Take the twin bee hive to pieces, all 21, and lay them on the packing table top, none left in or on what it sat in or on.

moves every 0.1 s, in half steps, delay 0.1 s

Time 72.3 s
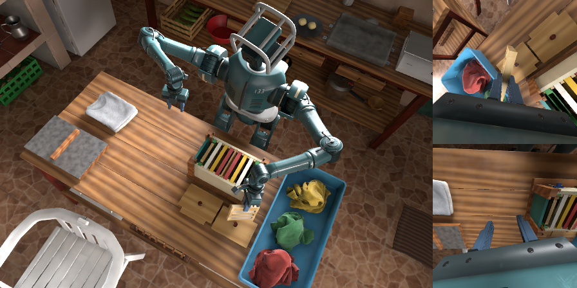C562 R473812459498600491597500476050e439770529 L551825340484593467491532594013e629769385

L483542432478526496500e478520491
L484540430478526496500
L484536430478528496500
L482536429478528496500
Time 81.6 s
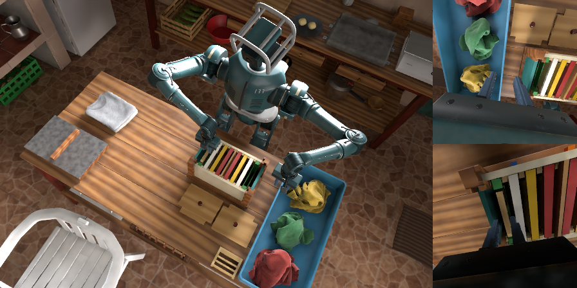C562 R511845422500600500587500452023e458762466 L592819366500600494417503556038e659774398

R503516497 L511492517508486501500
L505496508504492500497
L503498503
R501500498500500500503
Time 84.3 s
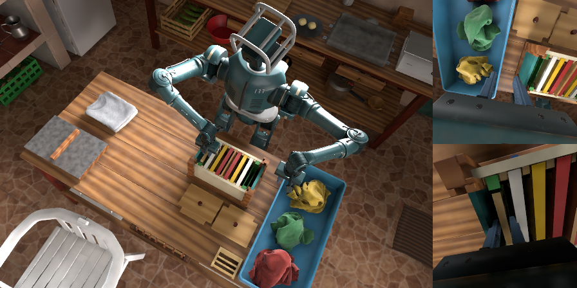C562 R511854421500600499587499451022e458767463 L594817369500600499413500549036e661775399

hold
hold
hold
hold
R502484501
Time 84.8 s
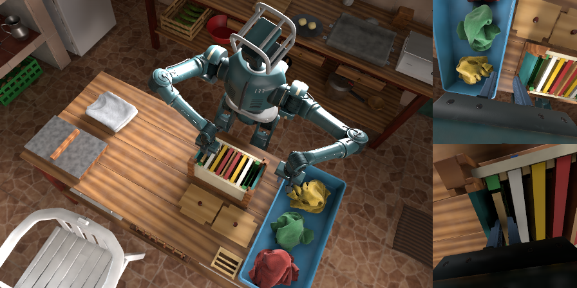C562 R511854421500600499587499451013e458767463 L594817369500600499413500549036e661775399

R502464501e503476510
R502446501 L500500500
R499438502
R500434500
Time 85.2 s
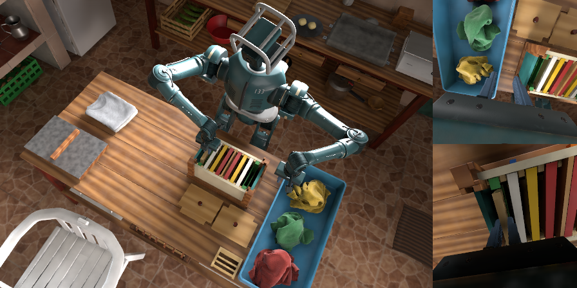C562 R512846421500600499587499452013e458763465 L594817369500600499413500549036e661775399

R503432499
R501432498
R499432497e505468519
R498432499 Le501494503
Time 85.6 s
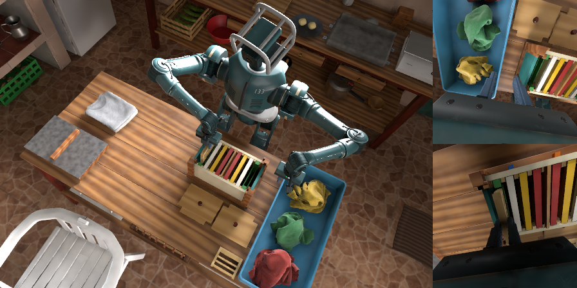C562 R512832421500600499587499451013e458758469 L594817369500600499413500549036e661775399

R496434499500502500500
R490450498500512500500
R483468494501522498500
R478486491501532496500
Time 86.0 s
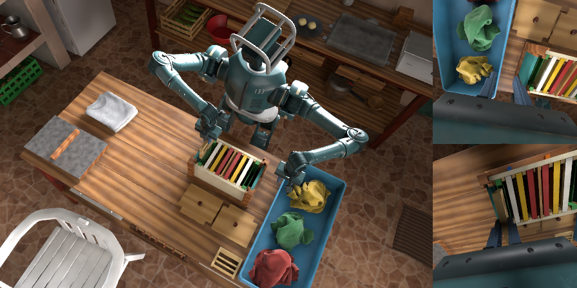C562 R510820421501600499585499447013e458752473 L594817369500600499413500549036e661774399

R472496489501536496500
R472500489500538494500
R472500489500540494500
R471502491500540496500e492498516
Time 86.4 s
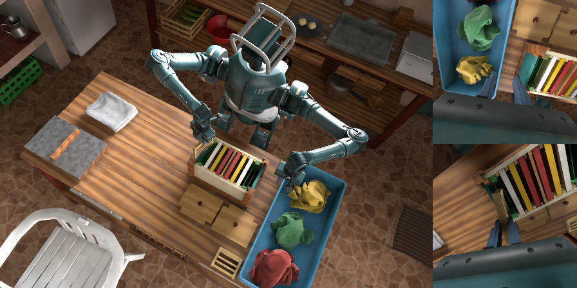C562 R505819419504600499568496427013e456752476 L594817369500600499413500549036e661774399

R469502490501540496500
R472500489500538496500
R472500489500538496500
R472500489500538496500
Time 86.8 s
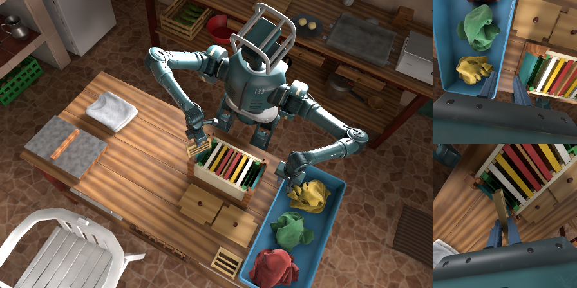C562 R499820417507600498544495411013e454753479 L594817369500600499413500549036e661774399

R473500492502538494500
R474500490502540494500
R472500489500538496500e496496511
R473500487500538496500
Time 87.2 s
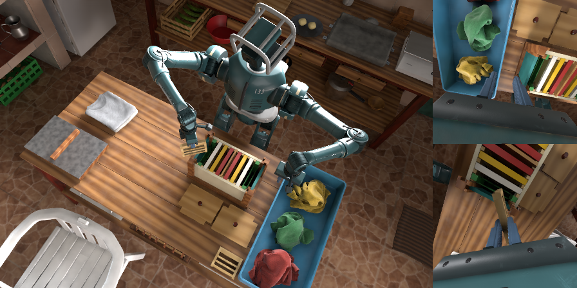C562 R492820415510599496514494401013e452753482 L594817369500600499413500549036e661774399

R473500487500540494500
R473504487503540493500
R473508487504538491500
R473510487504536489500
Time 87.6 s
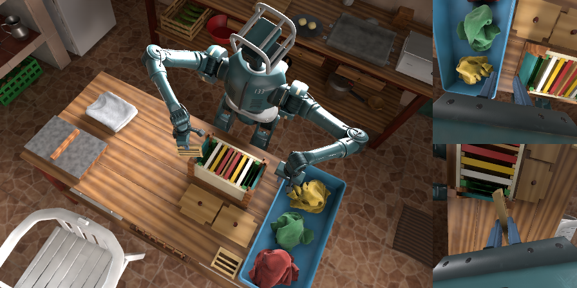C562 R488820413513599494489495401013e451754484 L594817369500600499413500549036e661774399

R475510488504534489500
R484506492503522493500
hold
hold
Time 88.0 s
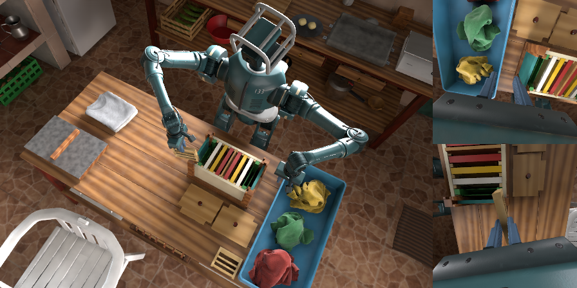C562 R483822411519598493469499405013e449756484 L594817369500600499413500549036e661774399

hold
R500500500
R498502499500502500500
R490506494502514494500e500500500
R482512487504528489500
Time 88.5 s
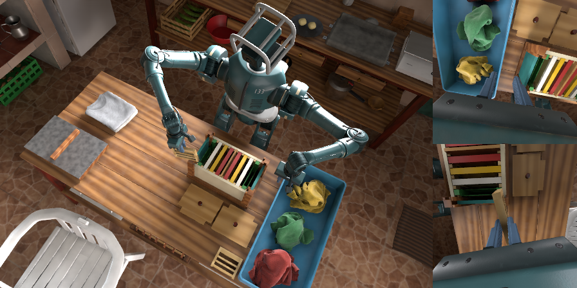C562 R483822410519598493468499405013e449756484 L594817369500600499413500549036e661774399

R477514483505536487500
R474516484505538487500
R474514484505538487500
R476514484505536487500
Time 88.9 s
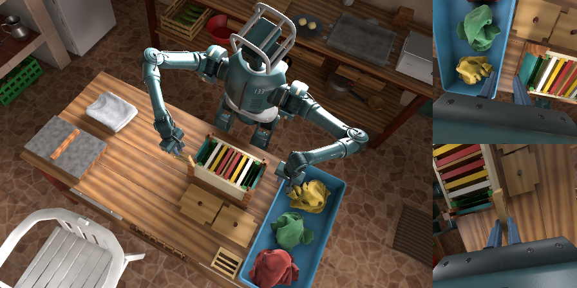C562 R478825407526596491445507417013e448759484 L594817369500600499413500549036e661774399

R476514484505536487500
R474514484505538487500
R474514484505538487500
R477514483504536489500
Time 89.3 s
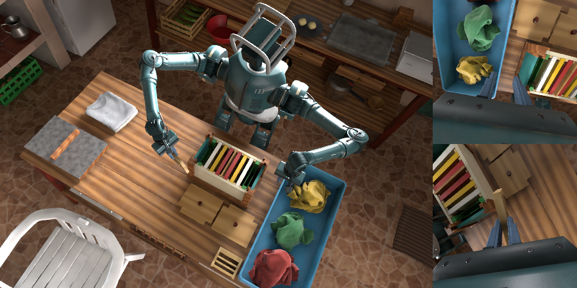C562 R473828404532594487426516435013e446762484 L594817369500600499413500549036e661774399

R475514482504536489500e499508497
R476516484506536485500
R479522488506534483500
R485528490507532481500
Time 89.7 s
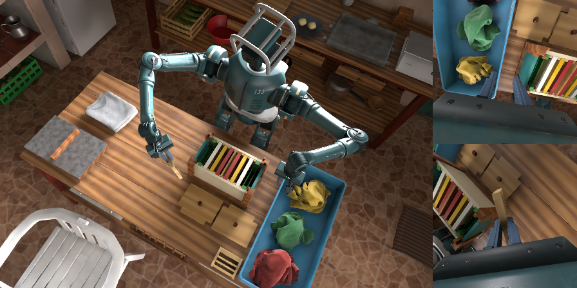C562 R468831400537591481414526456013e446765484 L594817369500600499413500549036e661774399

R491536490509530478500
R495542492509530476500
R497544492512528475500
R497544492512528475500
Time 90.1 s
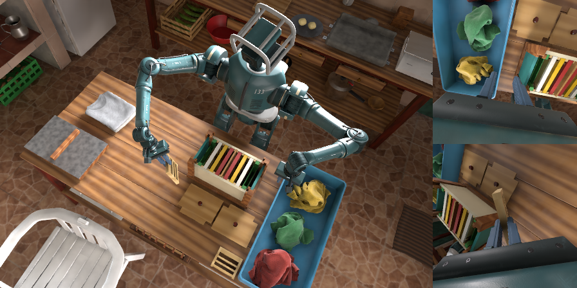C562 R466840398549585478413545481013e443773483 L594817369500600499413500549036e661774399

R497544492510528474500
R498544493510528474500
R498544493510526474500
R499546491510526474500
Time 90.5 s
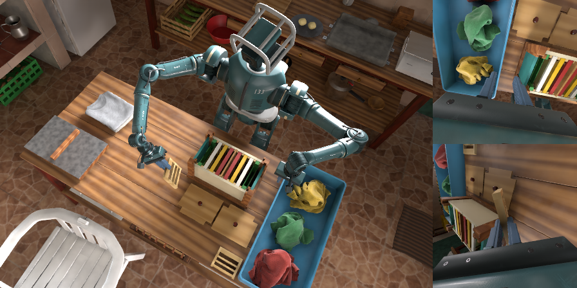C562 R466849396559576474421562501013e442782481 L594817369500600499413500549036e661774399

R497546490510528474500e500536494
R497542490510528474500
R495542492509528476500
R495548492509526476500
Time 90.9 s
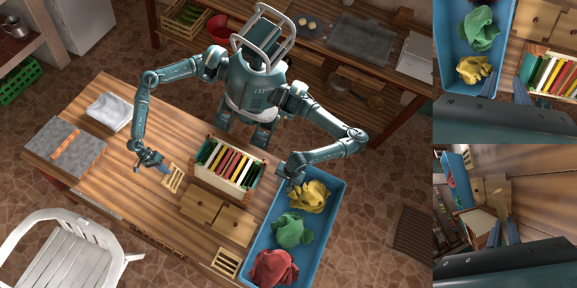C562 R465857395566568467434573519013e442788480 L594817369500600499413500549036e661774399

R500556489507520481500
R511562489504512489500
R515556489
R512544490
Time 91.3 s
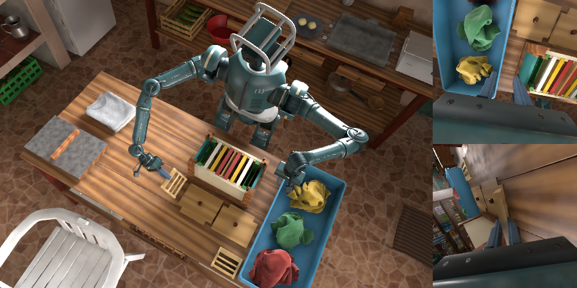C562 R466869393569561462447579530013e444798478 L594817369500600499413500549036e661774399

R507526494
hold
R500500500
hold
R500500500
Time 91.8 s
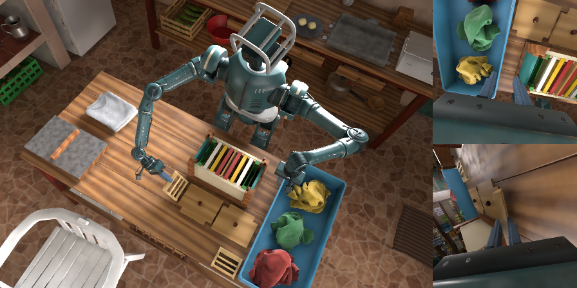C562 R467874391569561461446579529013e446803476 L594817369500600499413500549036e661774399

R500504500
R501508503
R501508503502500501500
R502508501
R502508501
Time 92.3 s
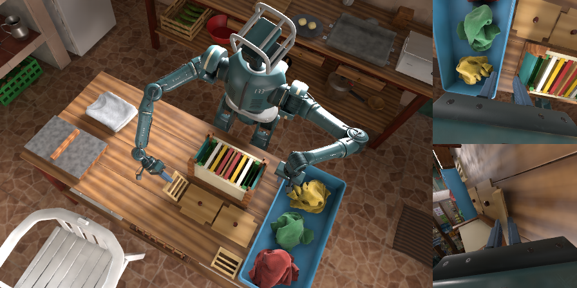C562 R467875392569562462446579530013e446803476 L594817369500600499413500549036e661774399

R502508501
R500500500
hold
hold
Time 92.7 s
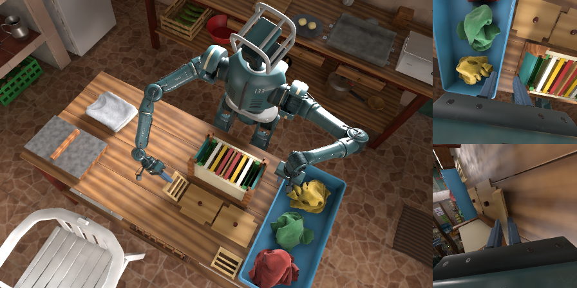C562 R468875392569562462446579530013e446804476 L594817369500600499413500549036e661774399

hold
hold
hold
R500500500500500500535
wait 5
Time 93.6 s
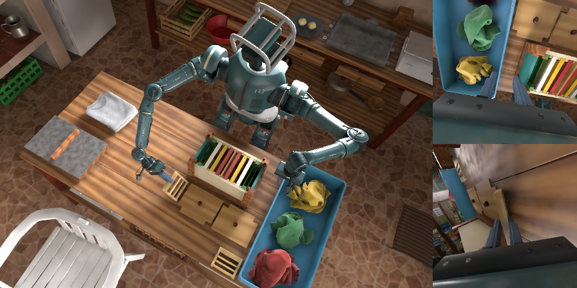C562 R468875392569562462446579530020e446804476 L594817369500600499413500549036e661774399

hold
hold
hold
hold
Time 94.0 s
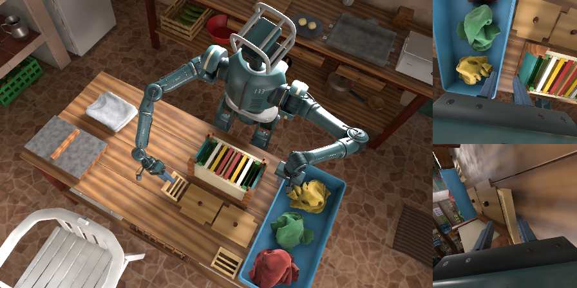C562 R468875392569562462446579530048e446804476 L594817369500600499413500549036e661774399

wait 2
R497506501
R497514503
R494520504
R494522504
R494520504
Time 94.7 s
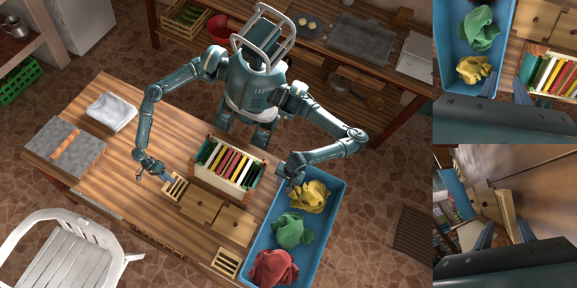C562 R467878392569562462446579530048e447805475 L594817369500600499413500549036e661774399

R495518502
R495516502
R497512501
R500506500
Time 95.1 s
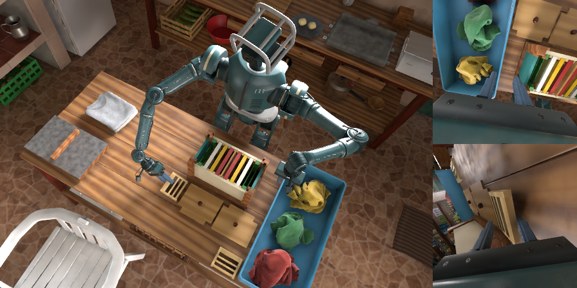C562 R466882393569562462446579530048e448809475 L594817369500600499413500549036e661774399

hold
hold
R500500500
hold
R493500502
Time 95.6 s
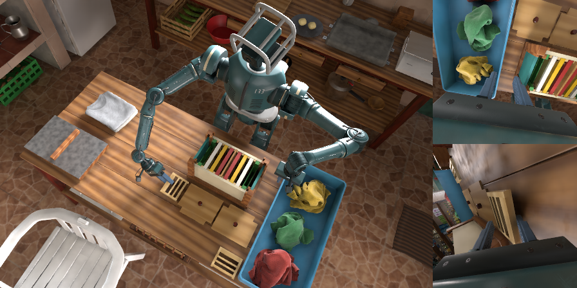C562 R466882393569562462446579530048e448809474 L594817369500600499413500549036e661774399

R487500506
R482500508
R479498511
R478486517
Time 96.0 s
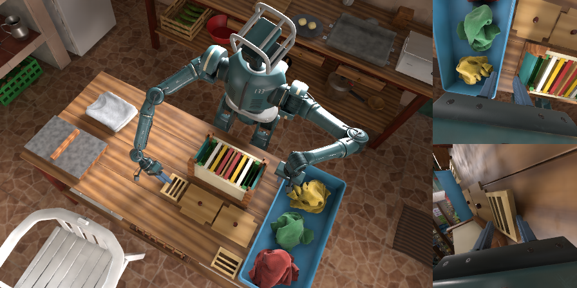C562 R463882394569562462446579530048e448809475 L594817369500600499413500549036e661774399

R477468521
R479446526
R484434530
R492452521500498500500
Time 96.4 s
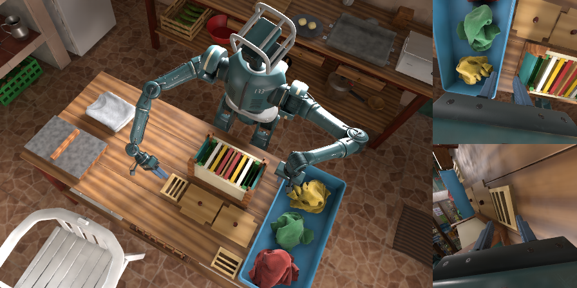C562 R459874399569562462446579530048e444804480 L594817369500600499413500549036e661774399

R497480507
hold
hold
R517478511506500511503
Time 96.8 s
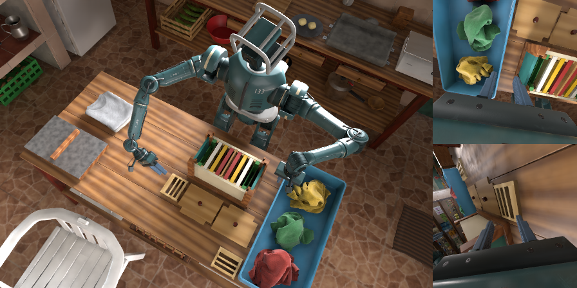C562 R458870401569562462446579530048e441800484 L594817369500600499413500549036e661774399

R535454520513500522495
R544438525515500527500
R542440529516500530490e493422529
R542442529516500530500e497434525
